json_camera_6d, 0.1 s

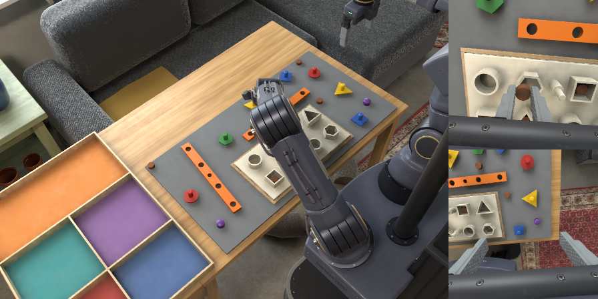R 409 -360 1350, 7 58 81, 75 -56 34, 110. L 143 -39 1426, 7 59 81, 75 -56 34, 22. Base. Camera 1233, -7 -58 -81
{"right": {"position": [0.409, -0.360, 1.350], "rotation": [-0.653, -0.585, 0.481, 0.754, -0.564, 0.337], "gripper": 0.110}, "left": {"position": [0.143, -0.039, 1.426], "rotation": [-0.655, -0.583, 0.481, 0.752, -0.562, 0.344], "gripper": 0.022}, "base": [0.000, 0.000, 0.000]}

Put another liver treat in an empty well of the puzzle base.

{"right": {"position": [0.409, -0.360, 1.350], "rotation": [-0.653, -0.584, 0.482, 0.754, -0.564, 0.338], "gripper": 0.110}, "left": {"position": [0.158, -0.029, 1.444], "rotation": [-0.655, -0.582, 0.482, 0.752, -0.564, 0.341], "gripper": 0.019}, "base": [0.000, 0.000, 0.000]}
